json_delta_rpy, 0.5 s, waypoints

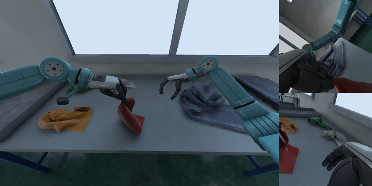R 582 -150 133, -35 36 -87, 71 70 0, 52, tips 15 13 124, 21 80 125, 4 80 125. L 481 70 203, 17 -42 -89, 1 90 -43, 0, tips 15 -43 124, 21 -54 127, 5 -42 123. Base. Head 0 40. Camera 199 0 466, 77 0 -64, 0 -100 0

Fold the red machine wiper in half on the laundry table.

{"right": {"position": {"x": 2.7, "y": -10.8, "z": 35.7}, "rotation": {"roll": 10.9, "pitch": 9.8, "yaw": -5.6}, "thumb": {"thumb_x": 0.1, "thumb_y": 0.2, "thumb_z": 0.0}, "index": {"index_x": 0.0, "index_y": -0.2, "index_z": 0.0}, "middle": {"middle_x": 0.0, "middle_y": 0.2, "middle_z": 0.0}}, "left": {"position": {"x": 13.4, "y": -16.0, "z": 73.0}, "rotation": {"roll": 0.0, "pitch": -2.2, "yaw": -8.7}, "thumb": {"thumb_x": 4.0, "thumb_y": -29.1, "thumb_z": -14.6}, "index": {"index_x": -2.5, "index_y": 24.0, "index_z": -10.8}, "middle": {"middle_x": 0.0, "middle_y": 5.0, "middle_z": -3.0}}, "base": {"forward": 0.1, "left": 0.0, "turn_left": 0.0}}
